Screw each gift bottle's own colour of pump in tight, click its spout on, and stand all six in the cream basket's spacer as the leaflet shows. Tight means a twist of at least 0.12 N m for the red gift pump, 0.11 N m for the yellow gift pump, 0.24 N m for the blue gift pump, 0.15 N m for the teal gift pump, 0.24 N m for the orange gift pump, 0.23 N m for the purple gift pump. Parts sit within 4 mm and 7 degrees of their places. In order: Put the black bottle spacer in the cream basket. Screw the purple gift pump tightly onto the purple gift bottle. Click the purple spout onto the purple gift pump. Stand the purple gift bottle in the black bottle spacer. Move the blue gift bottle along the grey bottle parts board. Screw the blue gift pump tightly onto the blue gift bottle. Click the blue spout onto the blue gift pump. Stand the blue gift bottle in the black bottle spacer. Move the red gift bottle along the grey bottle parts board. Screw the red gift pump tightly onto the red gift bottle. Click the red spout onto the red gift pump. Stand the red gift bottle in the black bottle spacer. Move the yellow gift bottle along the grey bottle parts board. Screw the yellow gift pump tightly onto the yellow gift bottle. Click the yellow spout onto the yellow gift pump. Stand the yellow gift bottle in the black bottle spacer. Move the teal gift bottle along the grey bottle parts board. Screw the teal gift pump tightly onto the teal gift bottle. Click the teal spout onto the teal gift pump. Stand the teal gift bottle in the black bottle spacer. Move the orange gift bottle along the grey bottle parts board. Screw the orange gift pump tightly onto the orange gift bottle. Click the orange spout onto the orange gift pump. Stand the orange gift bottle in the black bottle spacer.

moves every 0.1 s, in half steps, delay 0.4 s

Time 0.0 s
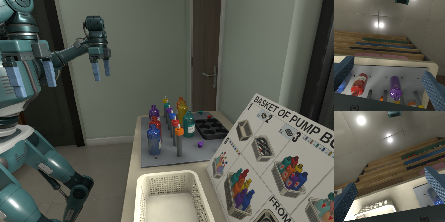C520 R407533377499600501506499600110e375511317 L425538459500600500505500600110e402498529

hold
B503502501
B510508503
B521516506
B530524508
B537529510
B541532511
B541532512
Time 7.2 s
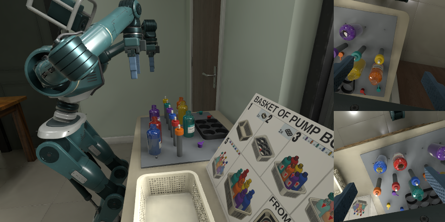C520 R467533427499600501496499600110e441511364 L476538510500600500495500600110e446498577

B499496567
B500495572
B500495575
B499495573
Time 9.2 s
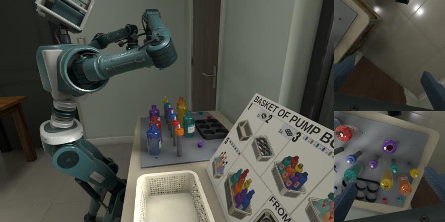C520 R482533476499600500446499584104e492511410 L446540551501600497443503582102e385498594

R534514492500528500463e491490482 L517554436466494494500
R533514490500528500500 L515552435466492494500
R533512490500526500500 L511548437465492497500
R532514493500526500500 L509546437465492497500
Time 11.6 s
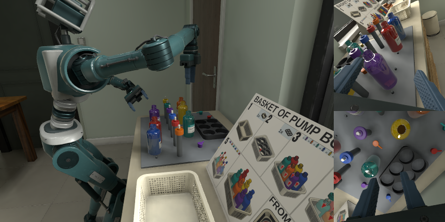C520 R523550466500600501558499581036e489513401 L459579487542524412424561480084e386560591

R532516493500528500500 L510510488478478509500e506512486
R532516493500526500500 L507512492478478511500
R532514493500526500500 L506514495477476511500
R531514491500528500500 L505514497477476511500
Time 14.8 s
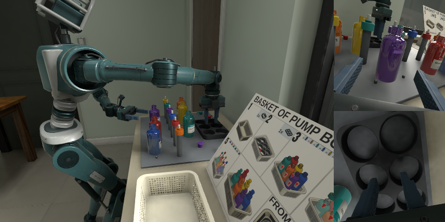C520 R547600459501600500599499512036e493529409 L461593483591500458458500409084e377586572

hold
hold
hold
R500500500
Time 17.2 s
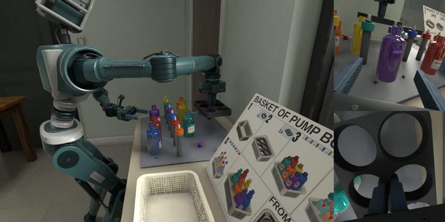C520 R546579459501600501599499512006e493524407 L461593483591500458458500409084e377586572

R455492417
R456496415501502502500
R459496416
R459494416
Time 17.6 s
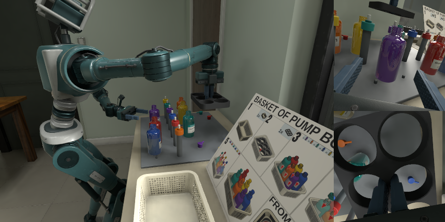C520 R539568448501600501599499512006e488521396 L461593483591500458458500409084e377586572

R457494417498502501500
R455494417
R456496415
R460500410e433520455
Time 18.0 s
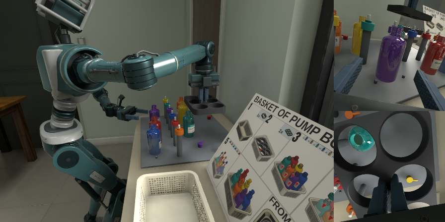C520 R530567430501600501599499511006e477523381 L461593483591500458458500409084e377586572

R466504408
R471504409e438524470
R472506407
R472508407
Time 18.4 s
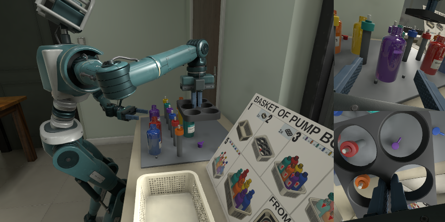C520 R520566411501600501599499510006e463526369 L461593483591500458458500409084e377586572

R471508405500502500500e437492475
R470506408e438480479
R472504411e446474484
R475504412
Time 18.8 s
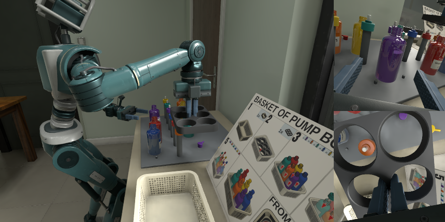C520 R514567392501600501599499510006e449531362 L461593483591500458458500409084e377586573

R473506409
R470506412
R471502409498502501500
R471502409
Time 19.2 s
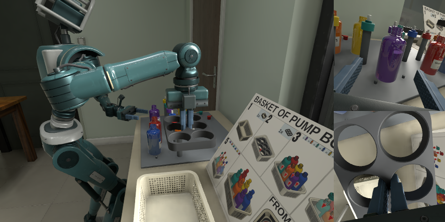C520 R507568372501600501600499509006e436528357 L461593483591500458458500409084e377586572

R474506410e479502497
R475512412
R478530428
R482550446
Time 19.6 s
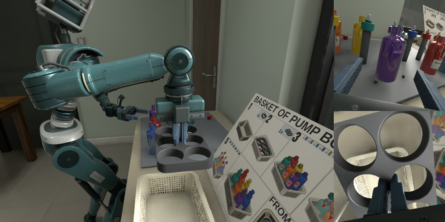C520 R501569353500600501600499509006e428526356 L461593483591500458458500409084e377586572

R492558470
R497554490e494518501
R500542500
R500530500
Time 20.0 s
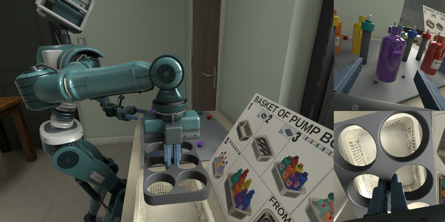C520 R496574336500600501600500509006e424527356 L461593483591500458458500409084e377586573

R498514501
hold
R500500500
hold
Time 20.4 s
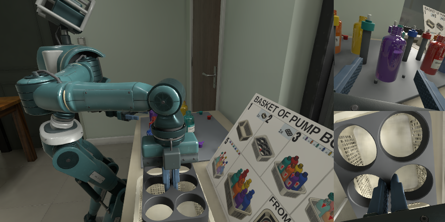C520 R495584334500600501600500508006e423530356 L461593483591500458458500409084e377587573

hold
R500508500
R499520503
R499534503
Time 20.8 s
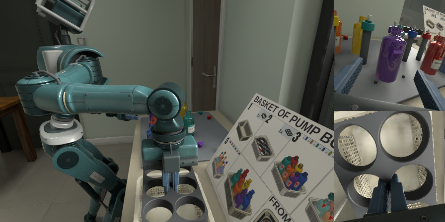C520 R495586334500600501600500508006e423530356 L461593483591500458458500409084e377586573

R501544502
R501540502e501516502
R499534503
R498524501
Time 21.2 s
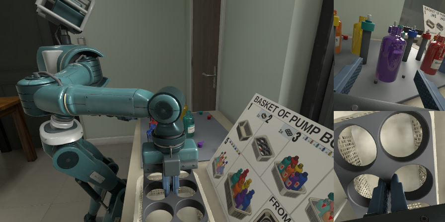C520 R495589334500600501600500509006e423530356 L461593483591500458458500409084e377586573

R498518501
hold
hold
hold
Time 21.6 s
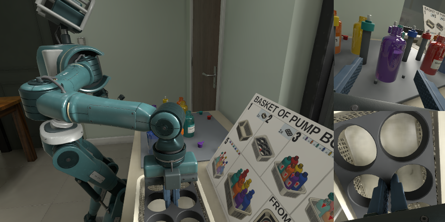C520 R495597334500600501600500509006e423533356 L461593483591500458458500409084e377586572

R500504500
R500510500
R500514500
R500516500
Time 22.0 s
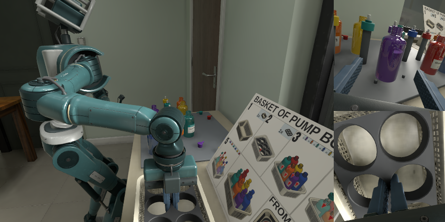C520 R495598334500600501600500508006e423533356 L461593483591500458458500409084e377586572

R500518500
R500520500
R497520499
R497518499
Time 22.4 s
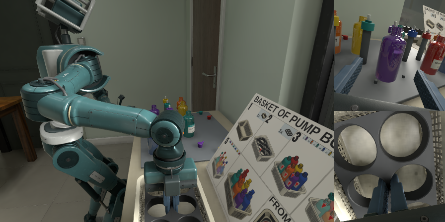C520 R495601334500600501600500508006e423534356 L461593483591500458458500409084e377586572

R499514498
R500514500
R501510502
R501506502e498510501
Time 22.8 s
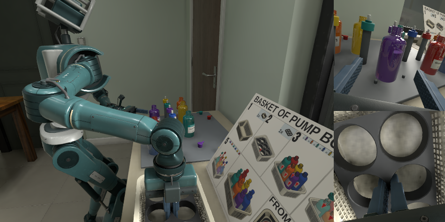C520 R495605334500600501600500509006e424534356 L461593483591500458458500409084e377586572

R500504500
hold
hold
hold
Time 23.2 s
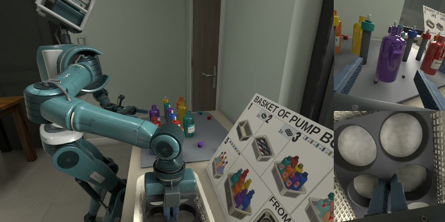C520 R495607334500600501600500508006e424535356 L461593483591500458458500409084e377586572

hold
R500502500
hold
R500502500500500500528
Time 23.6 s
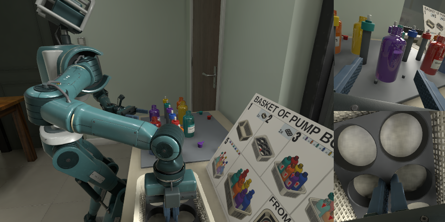C520 R494608334500600501600500509006e424536356 L461593483591500458458500409084e377586573

hold
hold
hold
hold
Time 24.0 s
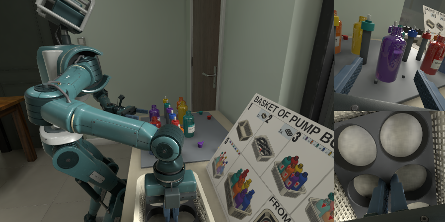C520 R494608334500600501600500508006e424536356 L461593483591500458458500409084e377586573

hold
hold
hold
hold
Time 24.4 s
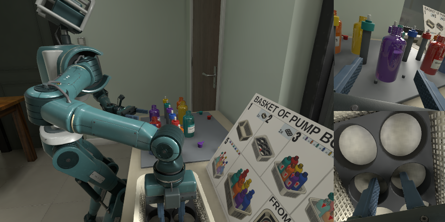C520 R494608334500600501600500508034e424536356 L461593483591500458458500409084e377586573

hold
R500498500
R500484500
R498466501
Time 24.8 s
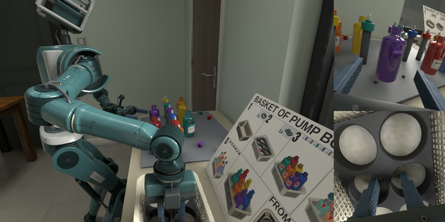C520 R494608334500600501600500508034e424536356 L461593483591500458458500409084e377586573

R498444505
R501430511
R501420520e488484499
R500416527
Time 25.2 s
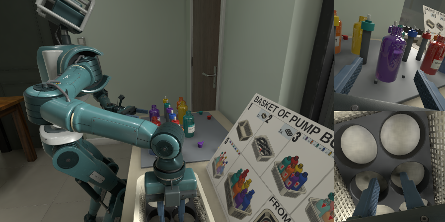C520 R494606334500600501600500509034e424536356 L461593483591500458458500409084e377586573

R499420530
R499428530
R498436528e497490499
R498446523
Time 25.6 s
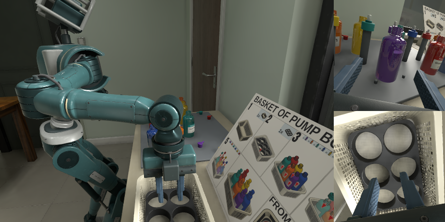C520 R494590338501600500600499509034e422532356 L461593483591500458458500409084e377586572

R497460517
R500472513
R501488506
R501496502
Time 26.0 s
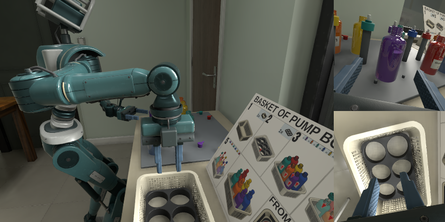C520 R494575343501600500600499508034e420528355 L461593483591500458458500409084e377586572

hold
hold
R501500511500494500514 L505500497
R500500522500486500500 L512498492
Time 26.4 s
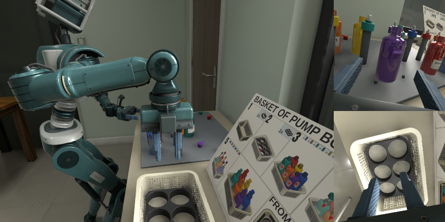C520 R494570346500600501600500508034e420527355 L461593483591500458458500409084e377586572

R500498536500478500500 L519496489
R499498547500474500500e494484501 L522494487
R499496556500468500500 L528494484
R499496561500466500500 L531494482
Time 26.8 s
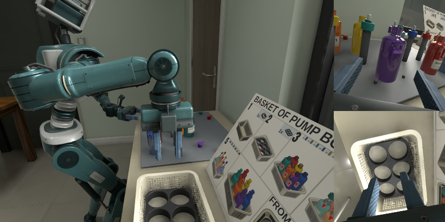C520 R494570347500600501599500511039e420527355 L462593483591500458458500409084e377586572

R501496562502466499500 L530496483
R501496562502464499500 L531498485
R501496562500464500500 L531496485
R501498562501466502500 L531496485
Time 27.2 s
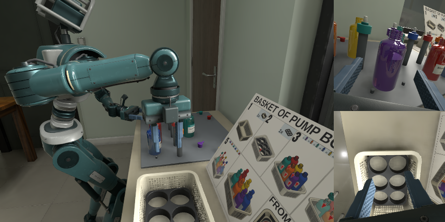C520 R494570358500600500595500532048e419524355 L467592480591500458458500409084e382586569

R500498560501466502500 L530498488
R500496558500466500500e521506501 L528500489
R500496560500466500500 L524500490
R500496560502464499500 L520500490
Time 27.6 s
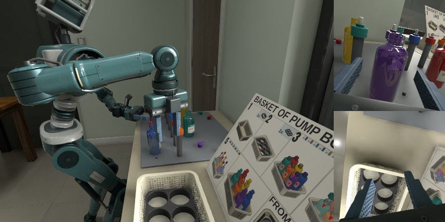C520 R494569371501600500583499555048e421524355 L474591476591500458458500409084e387586565

R500496560500464500500 L514500493
R500494560500466500500 L511500495
R502496559501466502500
R501496557501466502500
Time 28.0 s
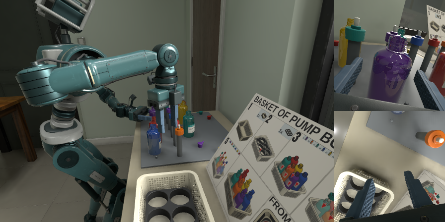C520 R495568384500600500567500575048e425524356 L480591474591500458458500409084e392586562

R500498558500464500500e537508507
R498500559502466499500
R500502560502466499500
R500504560500466500500
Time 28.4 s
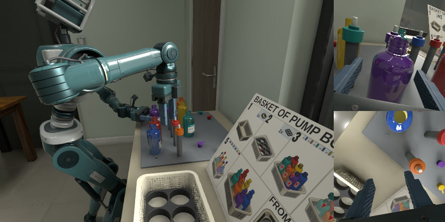C520 R495567397500600501545500589048e431524356 L482591473591500458458500409084e393586560

R501504557500464500500
R501504557500464500500
R501502557501466502500
R501502557501466502500
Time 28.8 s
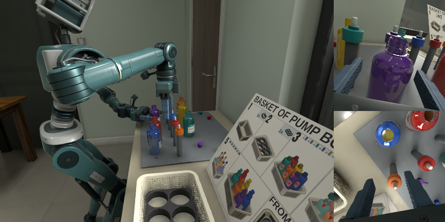C520 R495567410500600501520499598048e440525358 L482591473591500458458500409084e393586560

R501502557500466500500
R501504557500464500500
R502504555500466500500
R503504556502466499500
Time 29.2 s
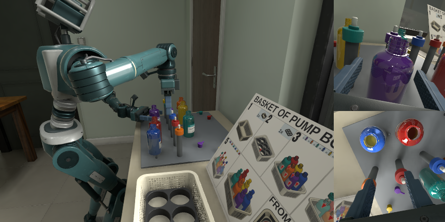C520 R495568422499600500494500600048e450524362 L482591473591500458458500409084e393586560

R503504556502466499500
R501504557500466500500
R503502556500466500500
R505502555500466500500
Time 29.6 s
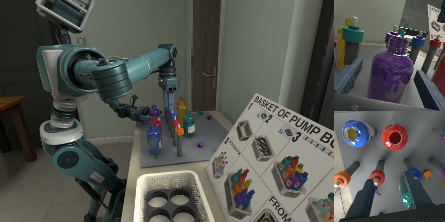C520 R496569434499600500469500595048e461525367 L482591473591500458458500409084e393586560

R503502556500464500500e543496541 Le499500498
R501502557500464500500
R500500555502468499500
R501504551502472499500
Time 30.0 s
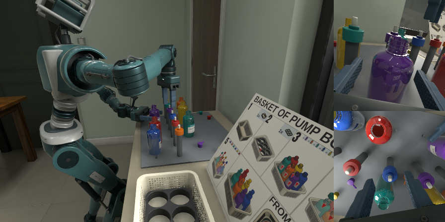C520 R496569446499600500446500584048e471526375 L482591473591500458458500409084e393586560

R502502541500474500500
R502502535500478500500
R502500526500484500500
R501500520500490500500
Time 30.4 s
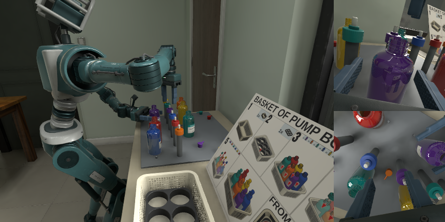C520 R497570458499600500426500568048e480525384 L482591473591500458458500409084e393586560

R501500511500494500500
hold
hold
hold
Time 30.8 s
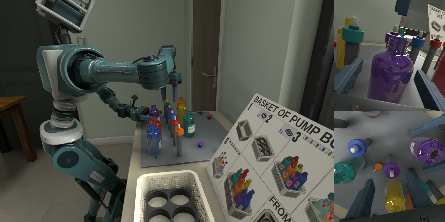C520 R497570465499600499417500556048e485526391 L482591473591500458458500409084e393586560

hold
R500508500 L500500500500500500460
R500518500 L500500500500500500460
R498528501 L500500500500500500460
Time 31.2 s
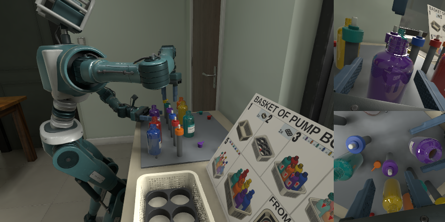C520 R497570466499600499416500555048e486526393 L482591473591500458458500409084e393586560

R498536501 L500500500500500500460
R498538501 L500500500500500500460
R498538501 L500500500500500500460
R500534500 L500500500500500500490
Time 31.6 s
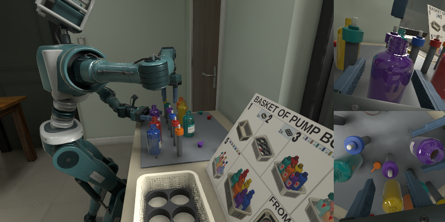C520 R497572466499600499416500555048e486526392 L482591473591500458458500409075e393586560

R500528500 L500500500500500500490
R500520500 L500500500500500500490
R498514501
R500508500
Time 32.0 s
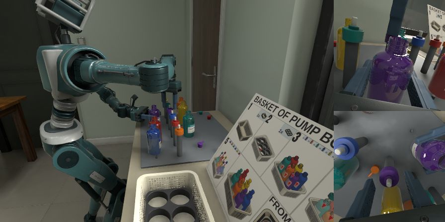C520 R497581466499600499416500555048e486529392 L482591473591500458458500409053e393586560

hold
hold
hold
hold
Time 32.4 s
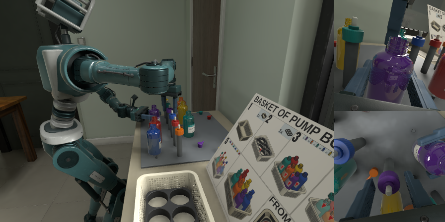C520 R497585466499600499416500555048e485530392 L482591473591500458458500409053e393586560

hold
R500500500500500500494
hold
hold
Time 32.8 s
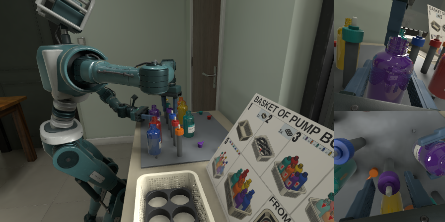C520 R497585466499600499416500555048e485530392 L482591473591500458458500409053e393586560

R500500500500500500494
hold
R500500500500500500494
hold
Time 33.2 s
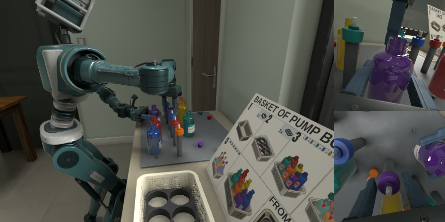C520 R497585466499600499416500555042e485530392 L482591473591500458458500409053e393586560

R500500500500500500494
hold
hold
hold
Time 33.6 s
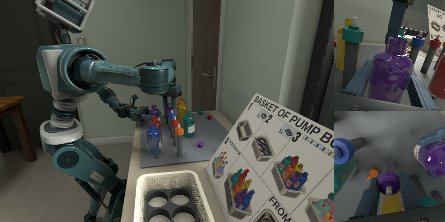C520 R497585466499600499416500555031e485530392 L482591473591500458458500409053e393586560

hold
R500486500
R500470500
R498452501
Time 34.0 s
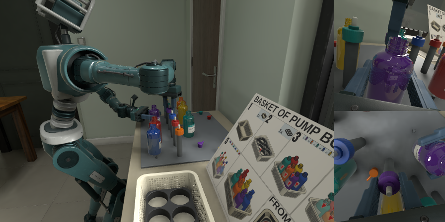C520 R497585466499600499416500555031e485530392 L482591473591500458458500409053e393586560

R498438501e504478503
R499428503
R501422502
R500422500
